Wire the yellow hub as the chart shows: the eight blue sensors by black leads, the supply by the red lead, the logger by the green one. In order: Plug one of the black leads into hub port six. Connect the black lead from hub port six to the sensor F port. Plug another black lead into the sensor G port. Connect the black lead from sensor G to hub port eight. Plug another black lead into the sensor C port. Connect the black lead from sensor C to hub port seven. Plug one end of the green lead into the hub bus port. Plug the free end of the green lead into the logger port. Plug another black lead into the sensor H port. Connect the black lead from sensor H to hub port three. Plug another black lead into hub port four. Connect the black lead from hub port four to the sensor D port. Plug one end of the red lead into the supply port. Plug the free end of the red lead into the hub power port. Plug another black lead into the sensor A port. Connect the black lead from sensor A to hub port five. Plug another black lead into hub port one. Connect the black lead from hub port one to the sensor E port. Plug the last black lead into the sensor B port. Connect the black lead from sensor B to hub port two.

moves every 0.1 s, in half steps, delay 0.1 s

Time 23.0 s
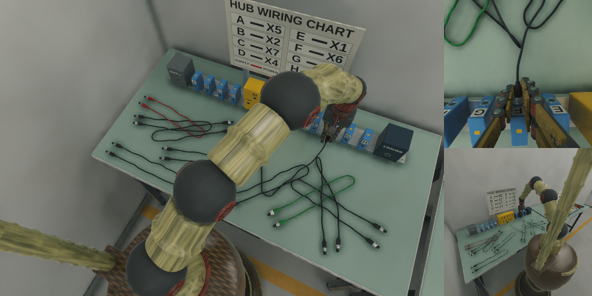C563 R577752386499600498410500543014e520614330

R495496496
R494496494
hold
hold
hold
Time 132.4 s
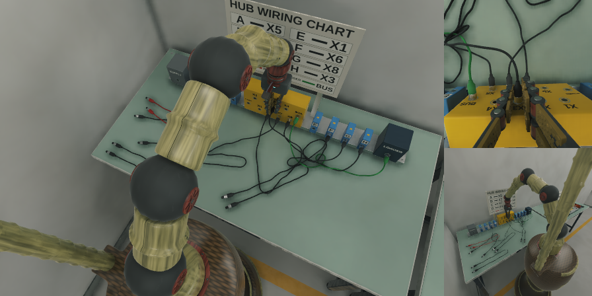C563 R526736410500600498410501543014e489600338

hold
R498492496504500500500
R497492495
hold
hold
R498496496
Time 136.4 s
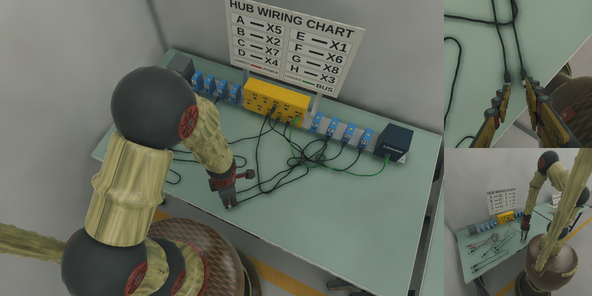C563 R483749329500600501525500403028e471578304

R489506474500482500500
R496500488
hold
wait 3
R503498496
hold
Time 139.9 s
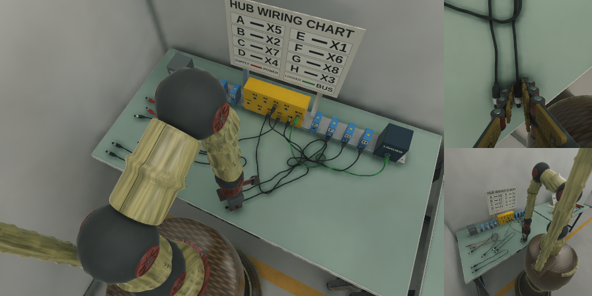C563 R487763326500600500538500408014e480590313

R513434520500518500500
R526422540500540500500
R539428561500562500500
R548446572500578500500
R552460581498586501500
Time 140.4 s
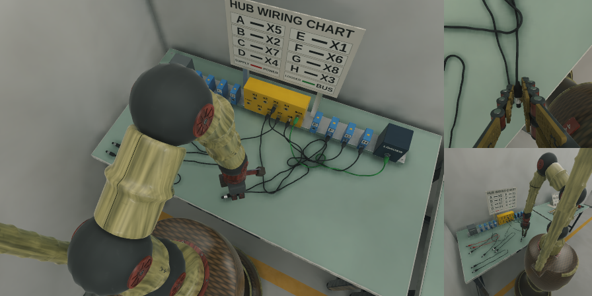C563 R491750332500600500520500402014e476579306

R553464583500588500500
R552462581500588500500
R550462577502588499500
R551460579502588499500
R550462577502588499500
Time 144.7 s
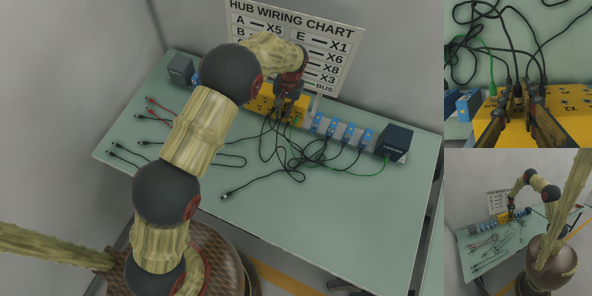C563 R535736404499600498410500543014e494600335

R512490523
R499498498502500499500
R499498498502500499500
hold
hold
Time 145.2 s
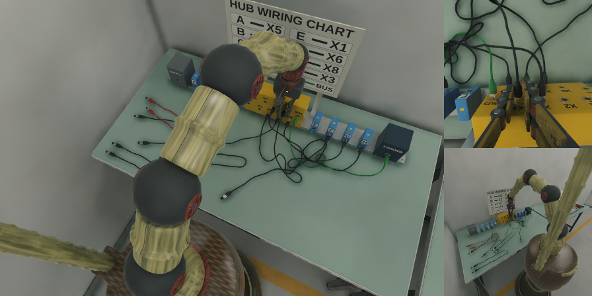C563 R536736405499600498410500543014e494601335

hold
hold
R500498496
R499498494
hold
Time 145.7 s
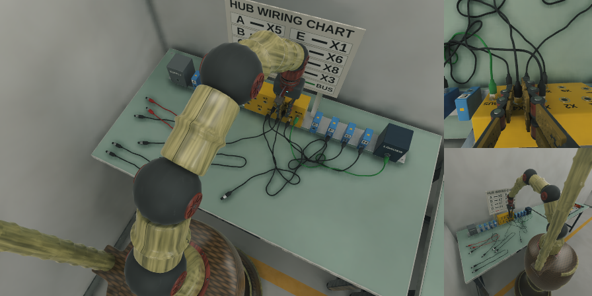C563 R536736405499600498410500543014e494601335

hold
R497498495498500501514
hold
hold
hold
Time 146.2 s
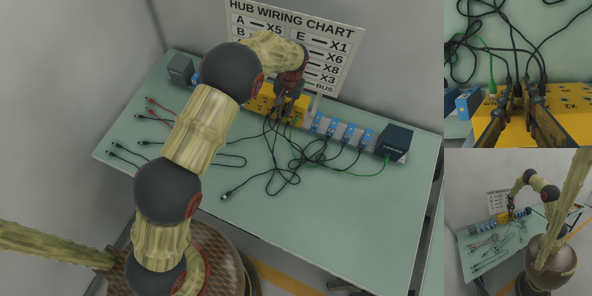C563 R536736405499600498410500543014e494600335

hold
hold
hold
R501496497
R500484496
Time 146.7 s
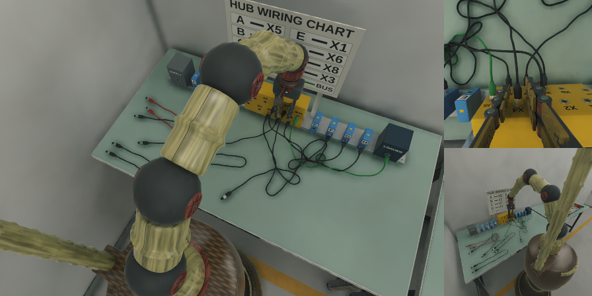C563 R535736405499600498410500543028e494600335

R498464492
R485448476502490499500
R464448445502472499500
R444468421500448500500
R433496413500424500500
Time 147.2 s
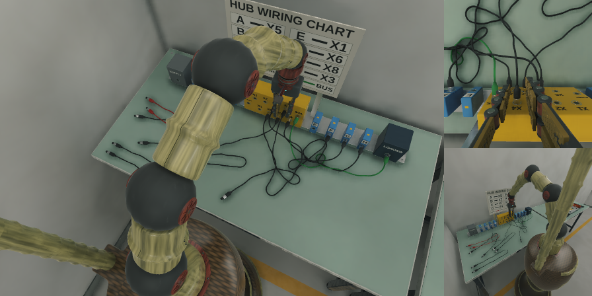C563 R533730402499600498408500539028e490592329

R429522413498410501500
R430532415498406501500
R431532417499406503500
R431530412499404503500
R430530411499404503500
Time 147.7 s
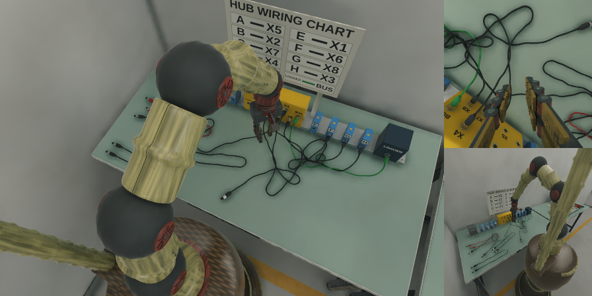C563 R514733378501600499408500461028e481583318

R431530412501406502500
R430530415501406502500
R430530415498406501500
R431530414498406501500
R431530412499406503500
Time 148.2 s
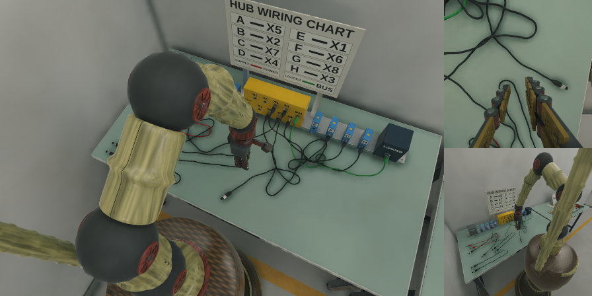C563 R498740359501600500461500408028e474580310

R431530414499406503500
R432530416499408503500
R441526427501422502500
R455518442501444502500
R473510462499468503500
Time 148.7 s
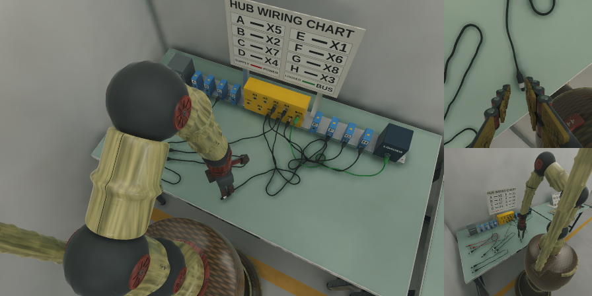C563 R480749337501600499542499409028e468580307

R489502483499486503500
hold
hold
hold
hold
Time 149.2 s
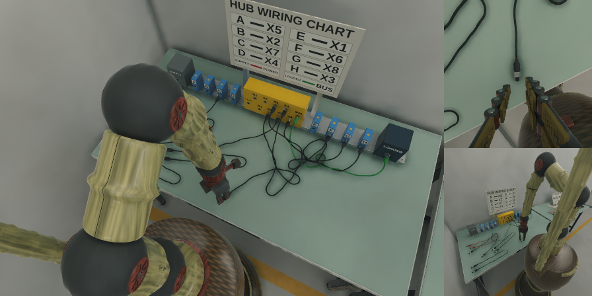C563 R475751331500600500560500420028e467580307

R508502502
R516510509
R525520516
R529526521502502499500
R527536517
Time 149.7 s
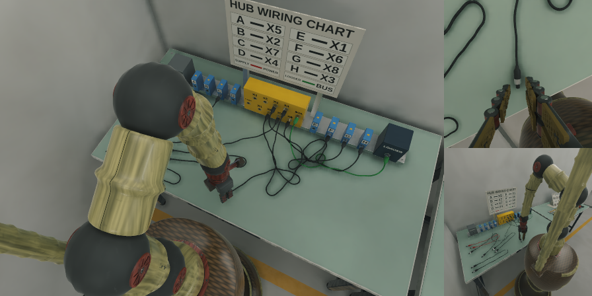C563 R478754334499600499560500420028e469583309

R520540512
R510536506
R503524501
R501512497
hold
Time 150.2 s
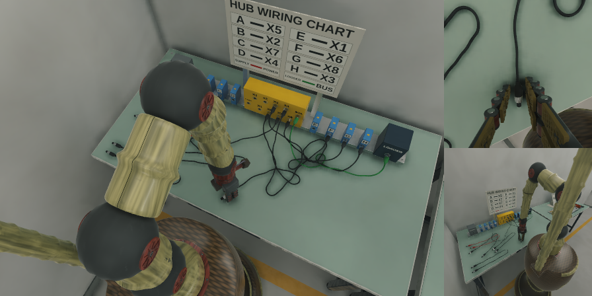C563 R482763336500600500559500419028e474591317

hold
hold
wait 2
R502498499
hold
hold
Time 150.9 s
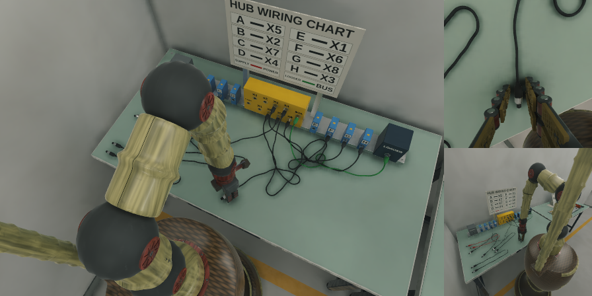C563 R482764337500600500559500419028e474591318

hold
R501498497500500500480
hold
hold
hold
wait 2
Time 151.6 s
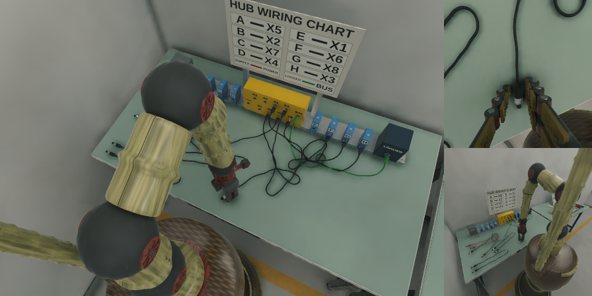C563 R482764337500600500559500419027e474592318

hold
hold
hold
hold
R501486497
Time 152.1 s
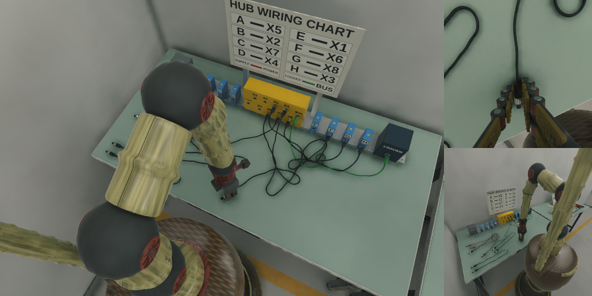C563 R482764337500600500559500419014e474592318

R501468497
R499444512500508500500
R498422539500522500500
R499422566500544500500
R499438587498568501500
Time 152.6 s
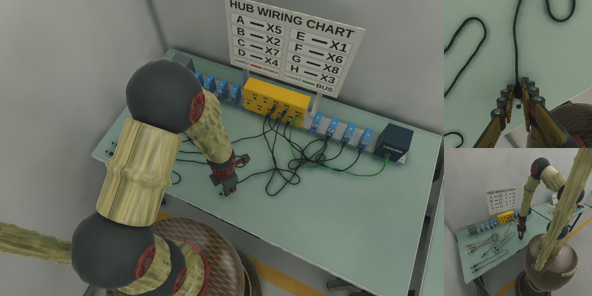C563 R482754340500600501554500416014e471584312

R498454598498582501500
R498460603500588500500
R499462600502588499500
R499462596503588501500
R497462597503588501500
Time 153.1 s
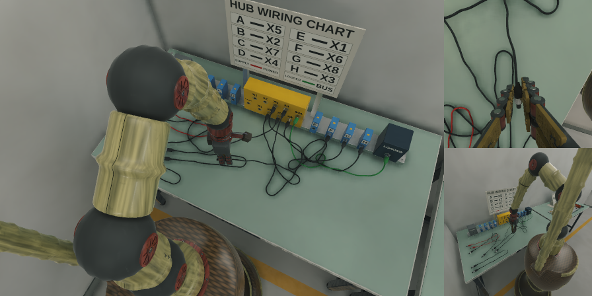C563 R481742365501600499487499401014e466581315

R497462597503588501500
R498462598502588499500
R498462598500588500500
R498462598500588500500
R498462598503588501500
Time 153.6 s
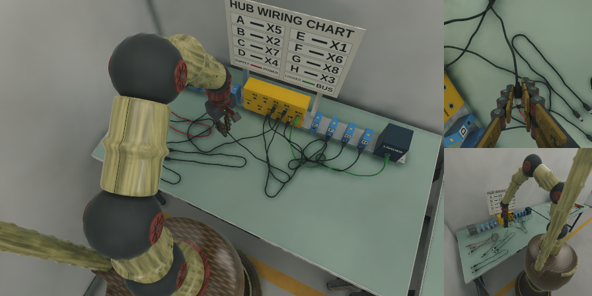C563 R480734388501600499425500434014e465583324

R500466598503588501500
R500472598502588499500
R501502590502586499500
R504546575502584499500
R507586551503566501500
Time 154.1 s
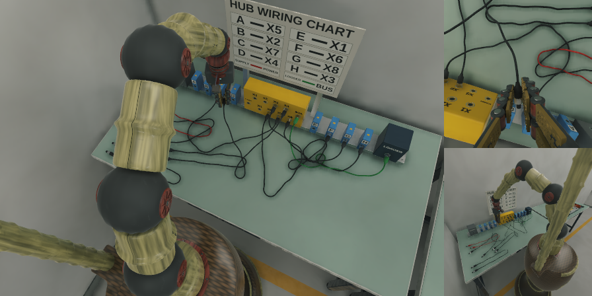C563 R480727417500600499401501514014e465590336

R509606529503536501500
R509598513504512500500
R508574502
R504540500504500498500
R503514496502500499500
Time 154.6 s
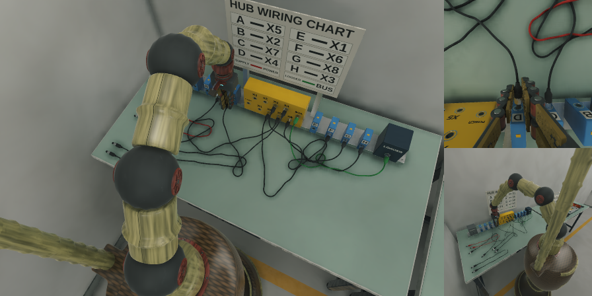C563 R481750426500600499410500544014e467608349

hold
hold
R501498497
R502498499
R506496503
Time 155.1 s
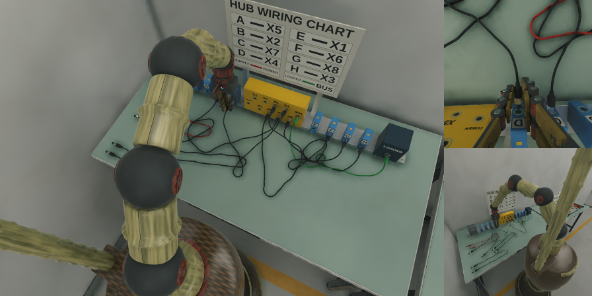C563 R482753426500600500410500544014e468609350

R508494507
R508494507
R506496506
R506498506
R506496508
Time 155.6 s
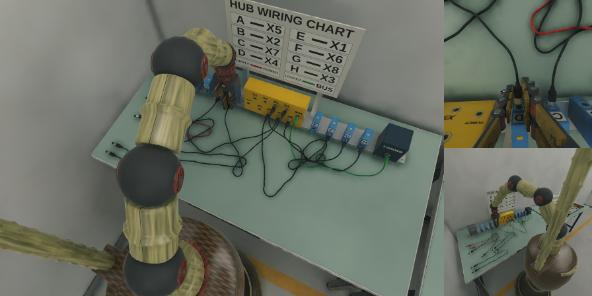C563 R483752428500600500410500544014e468610351

R507496510
R509494513
R509492513
R511492517
R512492518
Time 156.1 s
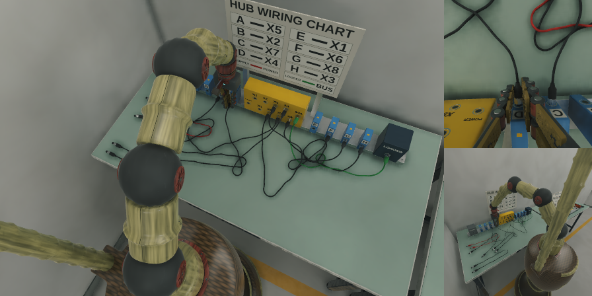C563 R484752429500600498410500543014e469612352

R511492521
R513492520
R501496497500500500500
R501494497504500498500
hold
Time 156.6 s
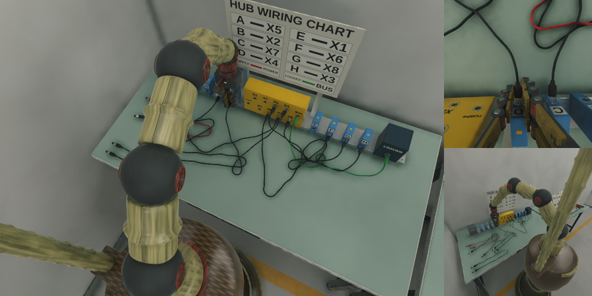C563 R484752430499600497410500543014e470614354

hold
hold
hold
R502492495504500498500
R501492493
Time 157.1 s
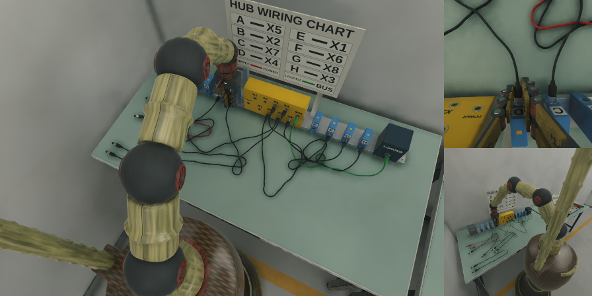C563 R484753430500600498410500543014e469612353

hold
hold
R500496496
hold
hold
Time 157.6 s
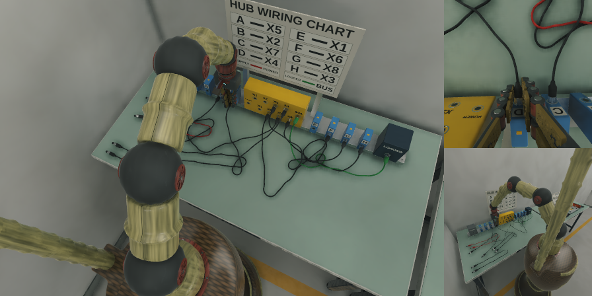C563 R484753430500600500410500543014e469612352

hold
R501496497
hold
hold
hold
R501496497500500500514
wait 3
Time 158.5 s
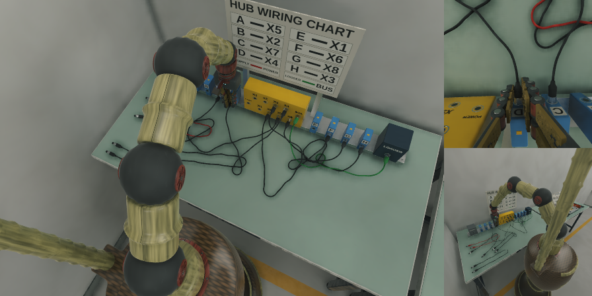C563 R484753430500600500410501543014e469612352

hold
hold
R500492496
R497470490
R488446486501498502500
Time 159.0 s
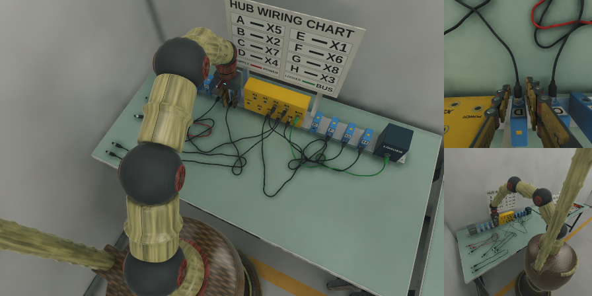C563 R484752430501600500410501543028e469612352

R458434486501488502500
R424446489500476500500
R391474508499460498500
R373498525500448500500
R368512534498440501500
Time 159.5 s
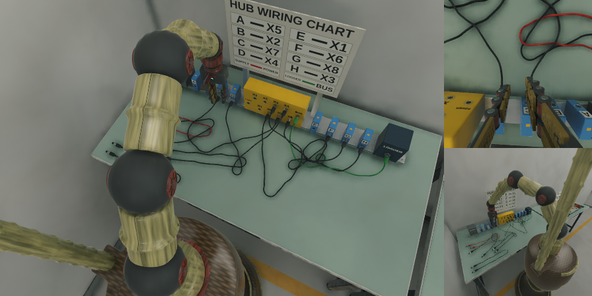C563 R470741428501600500404500528028e460603348

R371514535498440501500
R370512533501440502500
R369510531502440504500
R369510531501440502500
R368510532501440502500
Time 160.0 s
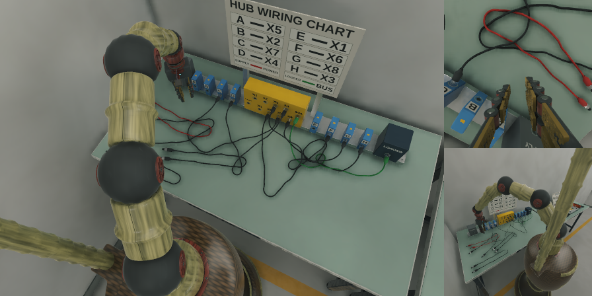C563 R435745438501600500403501475028e443610354

R369512534501440502500
R369512534502440504500
R372512532501440502500
R382510529501446502500
R409506521503460501500
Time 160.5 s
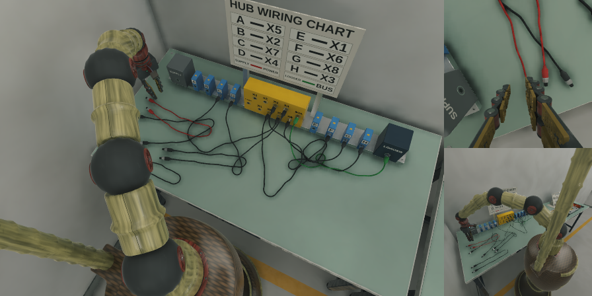C563 R401749447501600499430500428028e425624359

R441504513504476503500
R473498505502488504500
hold
R503494496
hold
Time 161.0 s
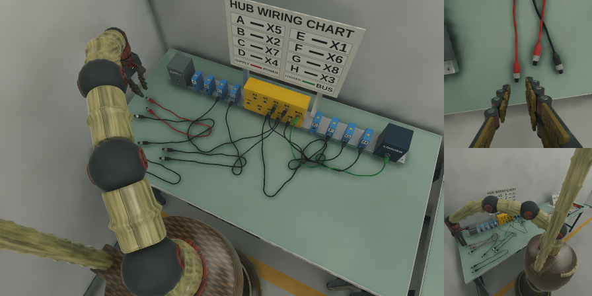C563 R387751451500600500447500415028e417632361

hold
R503498496
R508504494
R517510489500502500500
R525520482502504499500
